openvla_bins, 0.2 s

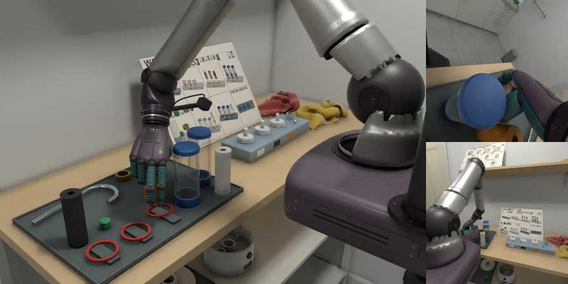R -115 102 827, -6 92 39, -1 39 -92, 68, tips 15 5 125, 24 88 125, 7 88 126, -10 40 66, -21 39 60. Base. Camera 484, 0 -92 -39

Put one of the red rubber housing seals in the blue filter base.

128 128 128 128 128 128 181 128 128 128 128 128 128 128 128 128 128 128 128 128 128 128 128 128 128
